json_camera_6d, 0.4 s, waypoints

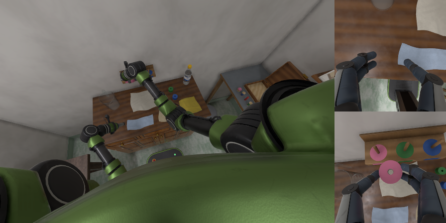R -262 -239 810, -14 -13 98, 96 -25 11, 40, tips 0 -28 145, 12 29 146, -12 28 146. L -368 101 819, -11 1 99, 96 -25 11, 60, tips 0 39 145, 12 -38 146, -12 -38 146. Base. Camera 1052, 0 -42 -91
{"right": {"position": [-0.262, -0.239, 0.810], "rotation": [-0.229, -0.961, -0.158, 0.963, -0.247, 0.107], "gripper": 0.040, "thumb": [0.000, -0.028, 0.145], "index": [0.012, 0.029, 0.146], "middle": [-0.012, 0.028, 0.146]}, "left": {"position": [-0.368, 0.101, 0.819], "rotation": [-0.246, -0.969, -0.023, 0.963, -0.247, 0.112], "gripper": 0.060, "thumb": [0.000, 0.039, 0.145], "index": [0.012, -0.038, 0.146], "middle": [-0.012, -0.038, 0.146]}, "base": [0.000, 0.000, 0.000]}

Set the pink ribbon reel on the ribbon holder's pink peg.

{"right": {"position": [-0.306, -0.242, 0.791], "rotation": [-0.234, -0.959, -0.163, 0.960, -0.254, 0.116], "gripper": 0.026, "thumb": [0.000, -0.014, 0.141], "index": [0.012, 0.017, 0.144], "middle": [-0.012, 0.017, 0.144]}, "left": {"position": [-0.368, 0.101, 0.819], "rotation": [-0.245, -0.969, -0.024, 0.963, -0.246, 0.112], "gripper": 0.060, "thumb": [0.000, 0.040, 0.145], "index": [0.012, -0.038, 0.146], "middle": [-0.012, -0.038, 0.146]}, "base": [0.000, 0.000, 0.000]}
